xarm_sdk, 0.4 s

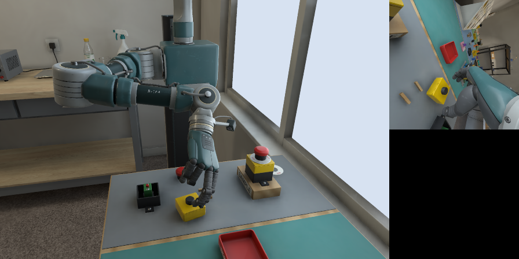R 544 -79 70, 10 -49 -87, 98 21 -1, 78, tips 15 0 124, 24 93 125, 6 93 125, -10 40 66, -22 39 59. Base. Camera 1019 -175 465, -88 19 -44, 22 98 0
arm.set_servo_cartesian([544.1, -78.8, 69.6, -179.5, 30.1, 102.4])
arm.set_gripper_position(692)
arm.move_thumb(14.8, -0.2, 124.3)
arm.move_index(23.6, 93.0, 125.4)
arm.move_middle(6.2, 93.1, 125.5)
arm.move_ring(-9.8, 40.0, 66.0)
arm.move_little(-21.6, 39.4, 59.1)
base.move(0.0, 0.0, 0.0)

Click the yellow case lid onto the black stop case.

arm.set_servo_cartesian([544.3, -79.5, 35.9, -179.4, 30.0, 102.1])
arm.set_gripper_position(697)
arm.move_thumb(14.9, -0.1, 124.3)
arm.move_index(23.6, 93.1, 125.4)
arm.move_middle(6.2, 92.9, 125.3)
arm.move_ring(-9.8, 39.9, 65.5)
arm.move_little(-21.4, 39.4, 58.7)
base.move(0.1, 0.0, 0.0)
